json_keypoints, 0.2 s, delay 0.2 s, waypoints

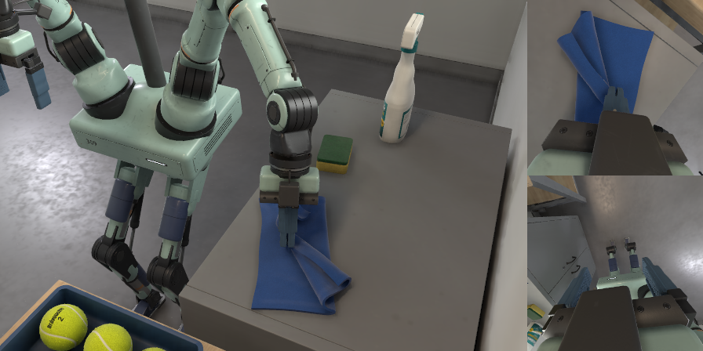R 296 23 1095, 0 0 -100, 0 -100 0, 94. L 285 560 939, 28 12 -95, 37 -93 0, 2. Camera 872 791 1581, -71 -33 -63, -43 91 0
{"right": {"points": [296.3, 23.5, 1214.8, 296.3, 80.5, 1094.9, 296.5, -33.5, 1094.8]}, "left": {"points": [250.9, 546.4, 1053.6, 289.1, 550.0, 939.4, 281.0, 570.5, 939.4]}}

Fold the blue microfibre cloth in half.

{"left": {"points": [260.7, 515.8, 1045.1, 298.8, 520.8, 931.0, 291.2, 539.3, 931.0]}}
